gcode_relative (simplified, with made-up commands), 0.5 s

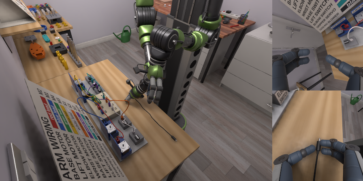R 337 42 806, -6 -65 -76, -93 -23 27, 11, tips 0 -14 129, 12 14 131, -12 15 131. L 445 334 1066, 57 55 -61, -29 -56 -77, 37, tips 0 27 129, 12 -26 131, -12 -27 130. Base. Camera 721 608 1502, -43 -57 -70, -81 59 2

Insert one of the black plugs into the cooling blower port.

T1 G91 G1 X0.0 Y0.0 Z0.0 A0.0 B0.0 C0.0 S0.0
T1 M100 (thumb) 0.0 6.5 -0.2
T1 M100 (index) 0.0 -7.3 -0.3
T1 M100 (middle) 0.0 -2.5 -0.2
T2 G91 G1 X-0.3 Y0.0 Z0.1 A0.0 B0.0 C0.0 S36.6
